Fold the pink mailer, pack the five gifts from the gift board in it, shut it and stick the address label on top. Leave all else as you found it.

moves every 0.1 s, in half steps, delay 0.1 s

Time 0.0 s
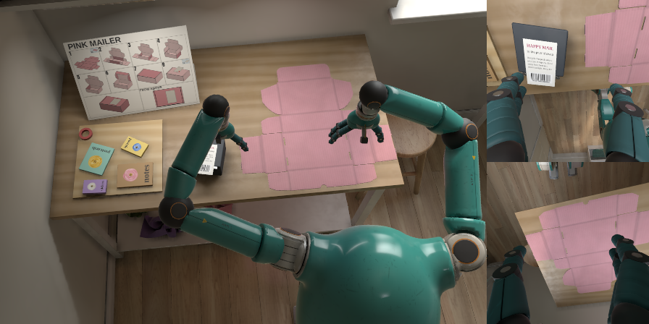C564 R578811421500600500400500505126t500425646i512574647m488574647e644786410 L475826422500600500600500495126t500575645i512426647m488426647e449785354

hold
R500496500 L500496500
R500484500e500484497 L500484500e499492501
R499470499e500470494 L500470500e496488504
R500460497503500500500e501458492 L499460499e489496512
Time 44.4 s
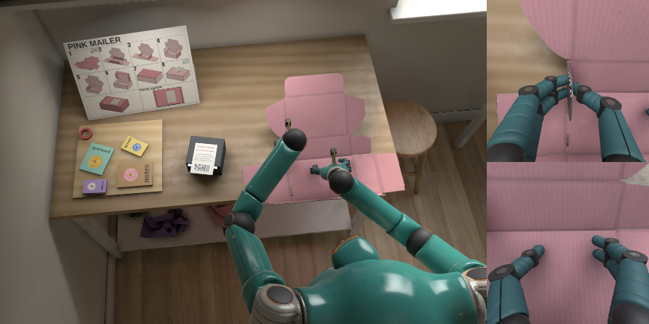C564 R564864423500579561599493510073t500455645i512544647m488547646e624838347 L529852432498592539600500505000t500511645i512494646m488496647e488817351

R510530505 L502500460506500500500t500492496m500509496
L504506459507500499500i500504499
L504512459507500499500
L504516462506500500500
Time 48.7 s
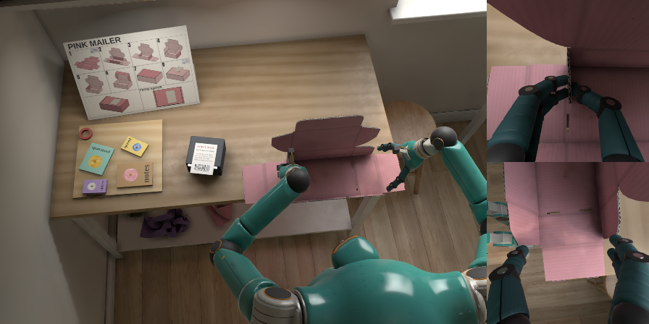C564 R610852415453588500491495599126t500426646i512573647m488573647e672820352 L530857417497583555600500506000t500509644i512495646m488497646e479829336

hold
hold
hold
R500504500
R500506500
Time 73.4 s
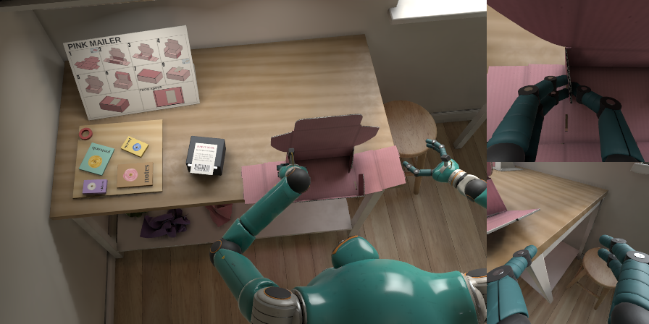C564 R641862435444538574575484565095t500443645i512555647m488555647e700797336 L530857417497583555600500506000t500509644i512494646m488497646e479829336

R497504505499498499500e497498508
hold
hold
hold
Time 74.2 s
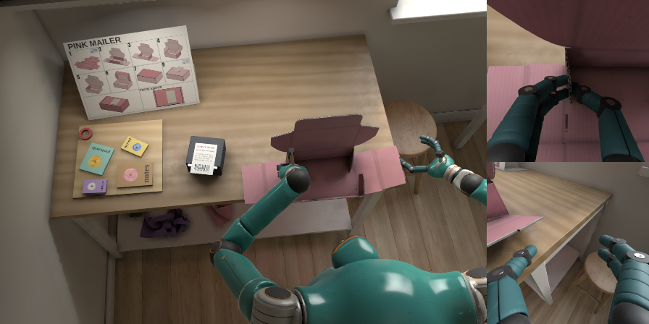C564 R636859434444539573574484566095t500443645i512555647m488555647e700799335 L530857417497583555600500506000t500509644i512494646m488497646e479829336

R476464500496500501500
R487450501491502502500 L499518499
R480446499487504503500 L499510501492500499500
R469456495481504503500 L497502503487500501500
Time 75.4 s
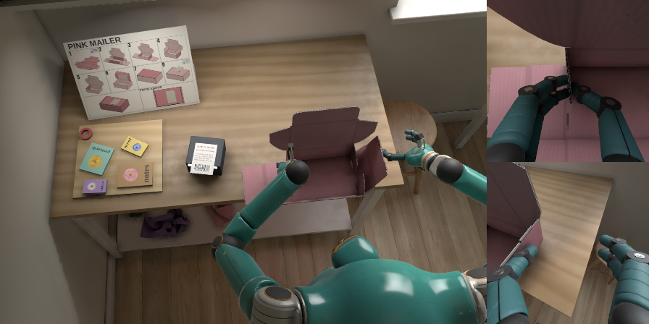C564 R612837429464560571589500545091t500446646i512554647m488554647e694804342 L530856417497588548600500505000t500509644i512494646m488497646e481827339

R443480487492522497500t500522499i500482500m500482500
R444488485490522495500t500524498i500480499m500480499
R453496489490516495500t500523496i500480498m500480498 L500506500503500500500
R462502493492508497500t500488500i500506499m500507499 L500510497
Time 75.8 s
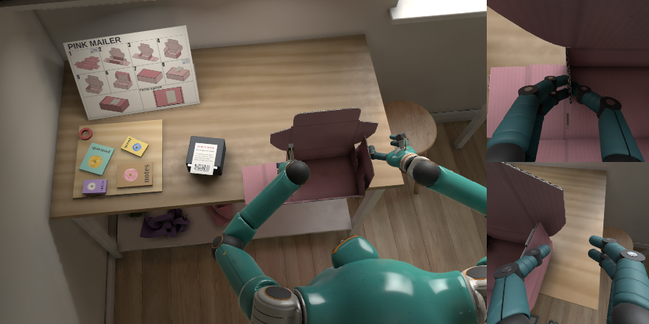C564 R602834426475565572594500533046t500471644i512534646m488534646e682810351 L530856417497587549600500506000t500509644i512494646m488497646e481827339

R466506495492504497500t500478501i500512500m500512500e464502529 L500512497504500502500
R465506496490504498500t500486502i500502501m500502501e463500530 L499510499506500500500
R462512499490504498500t500488500i500503500m500503500e459504529
R462520499492504497500t500491499i500502500m500502500
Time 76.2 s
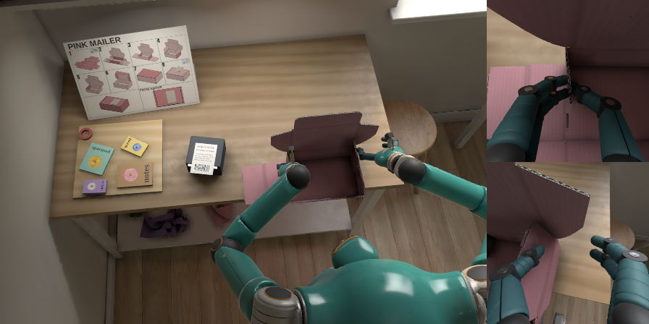C564 R594835425479570568596500530067t500456646i512540647m488540647e674811357 L530856417497585552600500506000t500509644i512494646m488497646e480829337

R466520501492504497500t500490499 L499508501
R470522500490504498500t500496500i500500499m500499500
R477522499493506498500t500506501i500495500m500495500
R483522499t500515499i500489499m500489499
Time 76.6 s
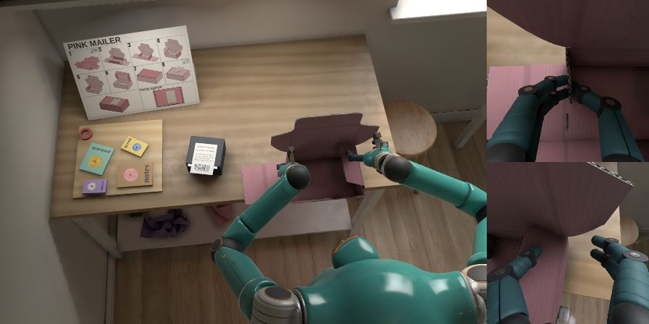C564 R588840425483574565597500526072t500453645i512542646m488542647e666813361 L530857417497585552600500506000t500509644i512494646m488497646e480829337

R487522501499504499500t500522497i500484498m500484498
R492524499496506498500t500499500i500503500m500503500
R494522500
R494522500499504499500t500490502i500505501m500506501
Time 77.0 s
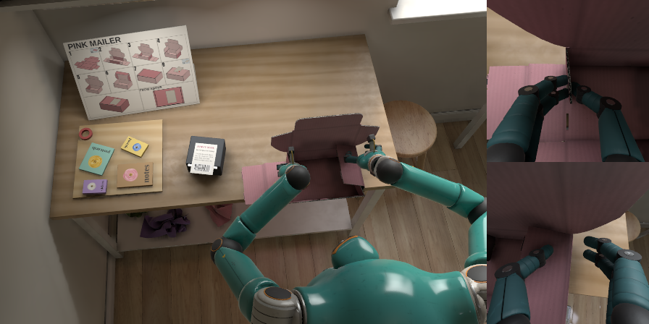C564 R586844425485575564597500522057t500465644i512539646m488539646e663815361 L530857417497585552600500506000t500509644i512494646m488497646e480829337

R494522500501504499500t500489502i500503501m500503501
R496522498503504500500t500489501i500501500m500501500
R497522497503504500500t500488501
R497522497501504499500t500489501
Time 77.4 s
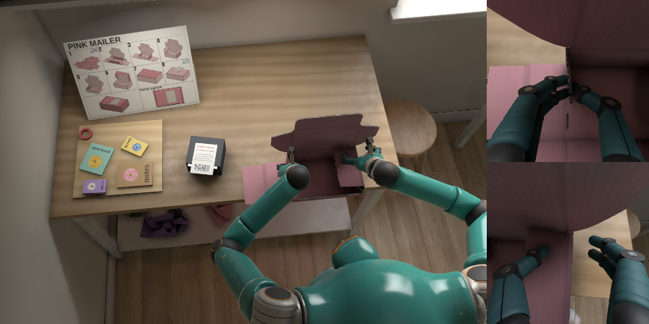C564 R586846424487574566598501519062t500460645i512540647m488540647e662818360 L530857417497585552600500506000t500509644i512494646m488497646e480829337

R499518499499502499500
R500514500
hold
Rt500496500
Rt500497500
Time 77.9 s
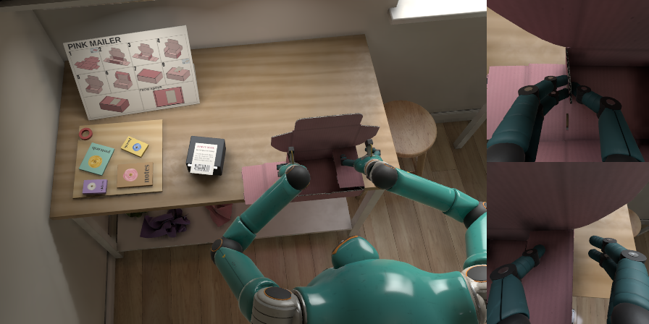C564 R585847424487574566598501518067t500456646i512540646m488540646e661819359 L530857417497585552600500506000t500509644i512494646m488497646e480829337

hold
Rt500498500 Lt500478487i500518491m500519489
Rt500499500 L499504501t500492497i500506498m500507497
L499500501t500501500i500499500m500499500
Rt500500501 Lt500502500i500498500m500498500
L499494501500502500500t500499500i500500499m500500499
L492462491503512497500t500500499i500499500m500499500
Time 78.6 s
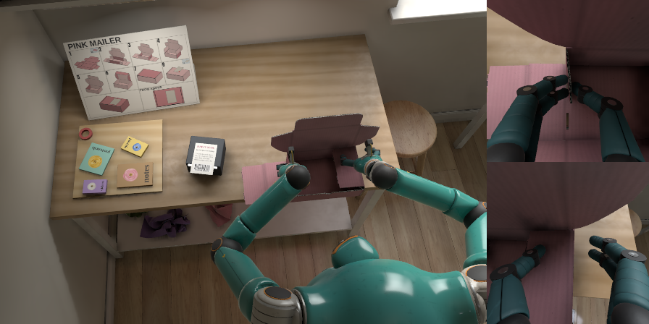C564 R585847424487574566598502518066t500457646i512540646m488540646e661819359 L530856416497586552600500505002t500512645i512492646m488495646e480829337

Rt500501500 L487430479507524493500t500503500i500497500m500497500e453478489
L480444478509530492500t500514500i500485500m500481500e439480474
L473474481510532491500t500506500i500494500m500490500e439488458
Rt500502500 L468496485510532491500t500511500i500489500m500486500
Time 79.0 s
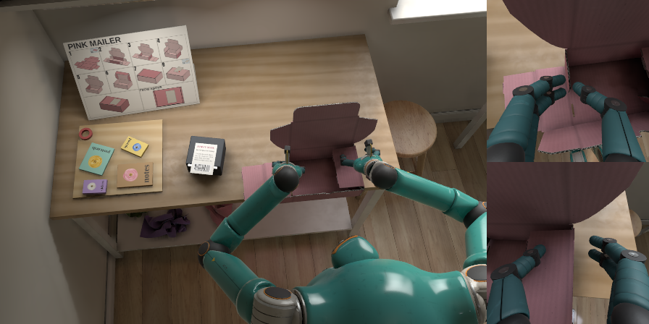C564 R585847424487574566598501519066t500457646i512540646m488540646e661819359 L526845412513582556599495484020t500521645i512483646m488484646e468825332

L464504487510532491500t500505500m500494500
Rt500502500 L464506487510532491500t500513501i500487501m500487501
Rt500503500 L465508488510532491500t500505501i500494501m500495501
L468508488510534491500t500509500i500489500m500490500
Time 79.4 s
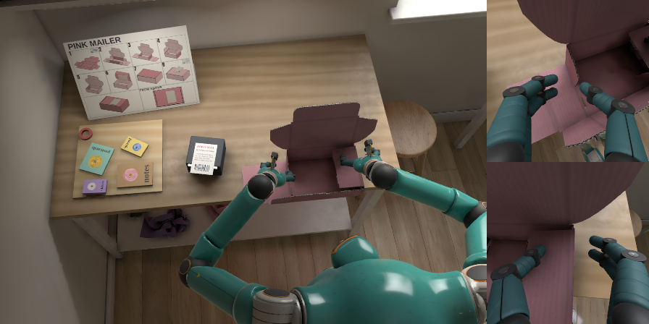C564 R585847424487574566598501519066t500457646i512540646m488540646e661819359 L519846409533575557591491460040t500530646i512474647m488473647e456823319

L467510490510534491500t500502500i500495500m500496500
Rt500503500 L467508490510532491500t500506500i500492500m500492500
L465510488510532491500t500502500i500496500m500496500
Rt500504499 L468510488510532491500t500506500i500494500m500493500
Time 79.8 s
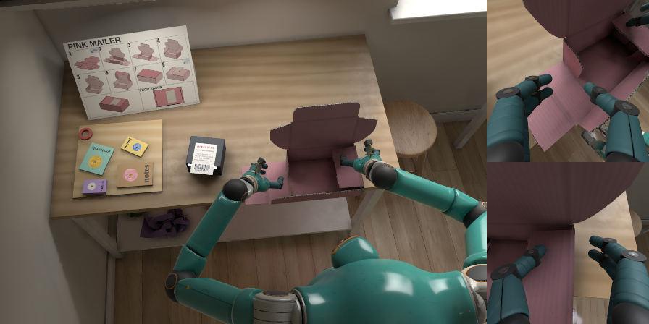C564 R585847424487574566598501519065t500457646i512540646m488540646e661819359 L513847406551568552578489438052t500535646i512466647m488467647e449819310

L471510491510532491500t500503500i500496500m500496500
L478514496510534491500t500509500i500491500m500491500
Rt500504500 L486516499510534491500t500503500i500496500m500496500
L494522502510532491500t500510500i500490500m500490500
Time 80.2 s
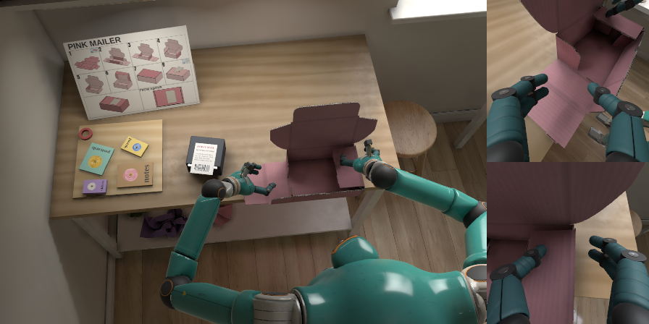C564 R585847424487574566598501518065t500458645i512540646m488540646e661819359 L508850405568560543559490420065t500542646i512459647m488460647e448820308

L499524508512532492500t500504500i500496500m500496500
L501524510512534492500t500511500i500489500m500489500
L502524509509534492500t500504500i500496500m500496500
L502526509509532492500t500511500i500489500m500489500
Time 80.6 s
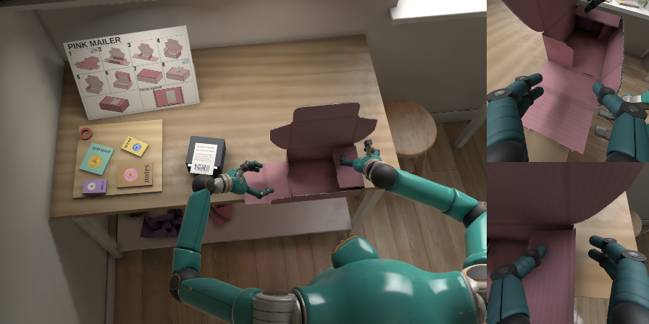C564 R585847424487574566598501518064t500459645i512540646m488540646e661819359 L508855406581552528537493407083t500551646i512451647m488451647e454823315

Rt500504501 L502526509512532492500t500503500i500497500m500496500
L502526509512532492500t500510500i500489500m500489500
L502524509509530492500t500517499i500484499m500484499
L502514506506520495500t500517500i500484500m500485500
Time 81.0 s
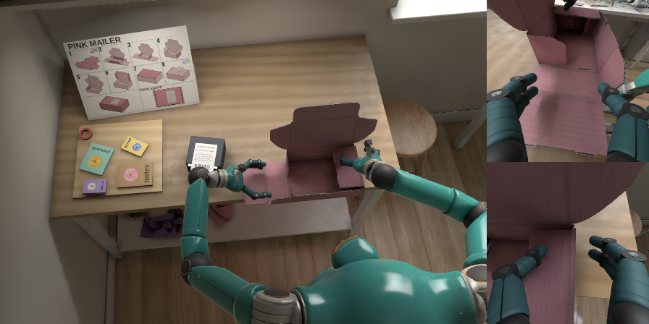C564 R585847424486574566598501519064t500459646i512540646m488540646e661819359 L508860407589544512514499401105t500562646i512440647m488439647e462824327

Li500487499m500487499
Lt500506500i500493500
L500502500
hold
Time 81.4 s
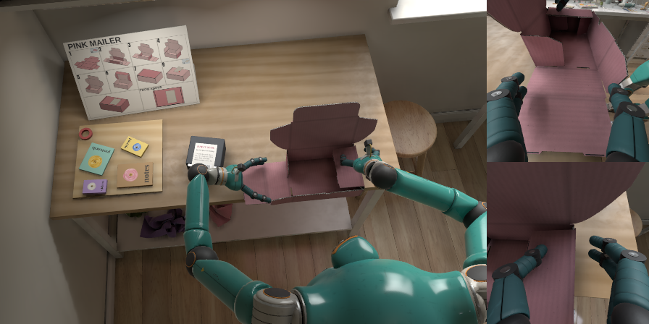C564 R585847424486574566598502519064t500459646i512540646m488540646e661819359 L509860407590543510511501401126t500574646i512426646m488426646e463823328

Rt500503499
L500500500
L499500499
hold
hold
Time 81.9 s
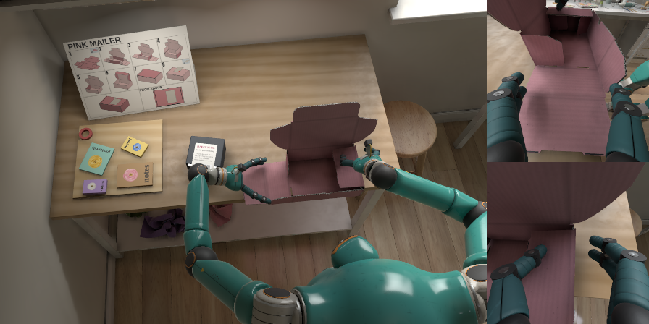C564 R585847424486574566598501519064t500459645i512540646m488540646e661819359 L508860407589544510511501401126t500575646i512426647m488426646e463823328

hold
Lt500502499i500498499m500498500
Lt500509495i500491496m500491496
Rt500504500 Lt500518488i500481489m500481490
Lt500523483i500476485m500476485
Lt500519484i500480485m500480485
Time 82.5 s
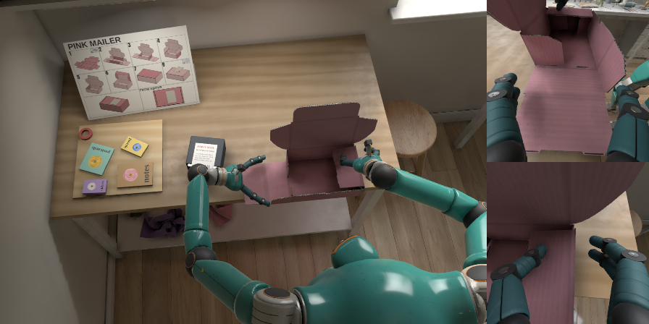C564 R585847424486574566598501519064t500459645i512540646m488540646e661819359 L508860407589544510511500401126t500591636i512410638m488409638e463823328

hold
Lm500495495
hold
Li500497498
Rt500504501 L524502503
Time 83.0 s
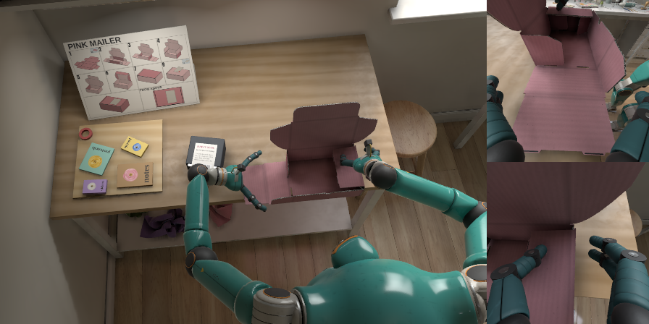C564 R585847424486574566598501519064t500459645i512540646m488540646e661819359 L508860407589544510511500401126t500602626i512401630m488400630e463823328

L566506508
L591508513
L593506514
Rt500503500 L584504514
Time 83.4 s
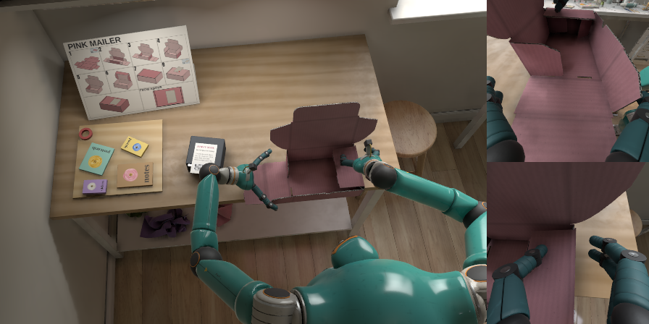C564 R585847424487574566598501518062t500461646i512540646m488540646e661819359 L523861409589544510510500401126t500602625i512397628m488400630e469827330

Rt500499500 L574502512e525506513
Rt500497500 L552500507
Rt500496500 L522500504
Rt500495500 L506502500
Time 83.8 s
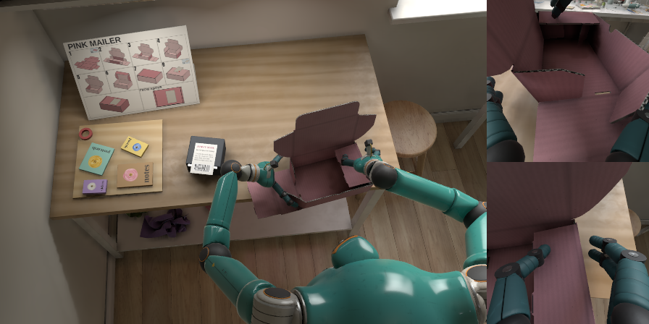C564 R585847424487574566598501518059t500464646i512540646m488540646e661819359 L536861411589544509510500401126t500602625i512397628m488400630e473828332

Rt500495500
Rt500494500
Rt500494500 L499500499
L491492490496494501500
Rt500495500 L484482476491488502500
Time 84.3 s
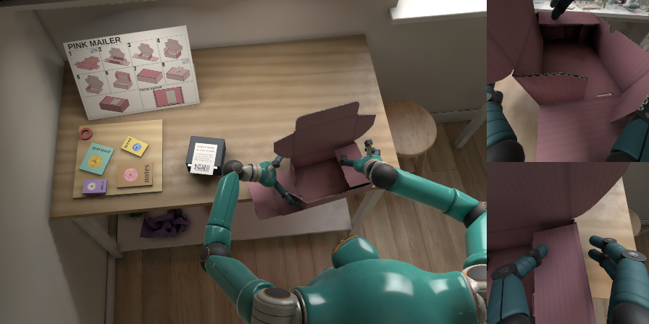C564 R585848424487574566598501518064t500459645i512540646m488540646e661819359 L535861410589544510512499401126t500602625i512397628m488400630e471828331

Rt500496501 L486482469488484505500
L495488467483480505500
L510496475483480505500
L524500484486484502500
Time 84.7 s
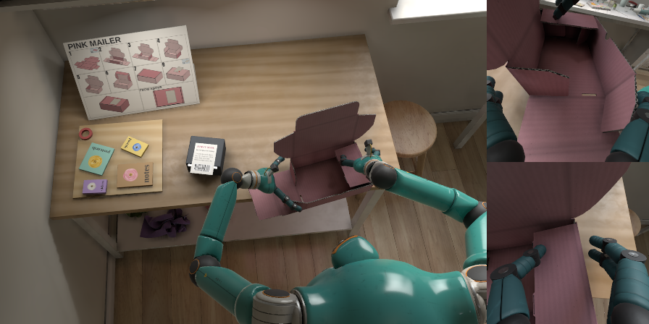C564 R585848424487574566598501518066t500457646i512540646m488540646e661819359 L535858404585549518526489404126t500602625i512397628m488400630e464829322

L533504498493490501500
Rt500499500 L535508506497496500500t500497503i500504503m500504502
L517502507497500500500t500495505i500513509m500512508
L499498501497500500500t500499500i500513508
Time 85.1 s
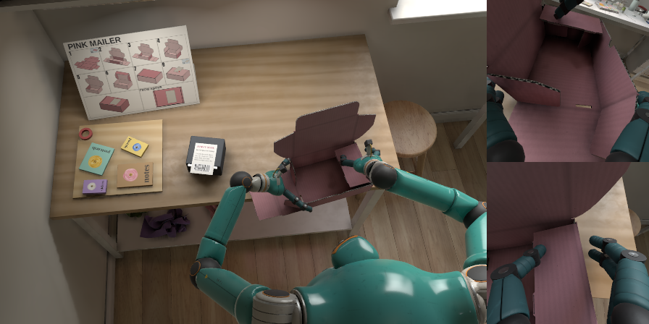C564 R585848424487574566598501518066t500457646i512540646m488540646e661819359 L540858404584550519530485406126t500600628i512404633m488407635e466830322

Rt500499500 L493498498497500500500t500501499i500505503m500505503
Rt500500501 Li500495496m500503501
Rt500501500 Lt500497503i500498499m500504502
Lt500494505i500502501m500506504
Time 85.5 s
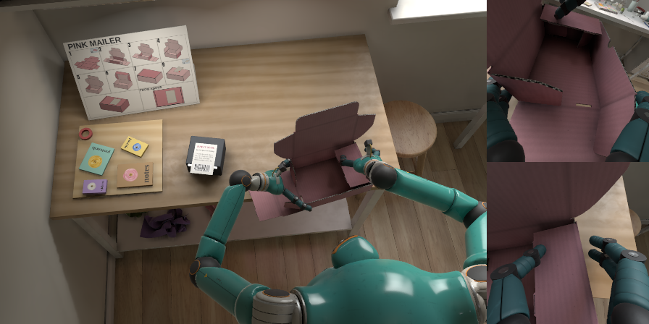C564 R585848424487574566598501519065t500458646i512540646m488540646e661819359 L539858404585550518530484406126t500601627i512404632m488410636e465829322

Lt500493505i500505503m500507504
Rt500501500
Li500503502m500507504
Rt500501500 Lm500507504
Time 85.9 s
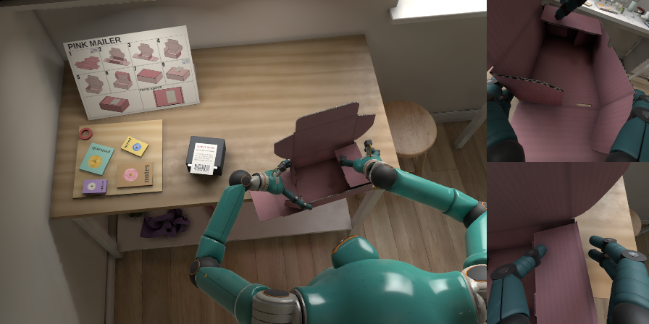C564 R585848424487574566598501519065t500458646i512540646m488540646e661819359 L539858404585550518530484406126t500596630i512408635m488412638e465829322

Li500502501m500508504
Lt500497502i500503501m500509504
Rt500502500 Lt500497503i500503502m500509505
Lt500497503
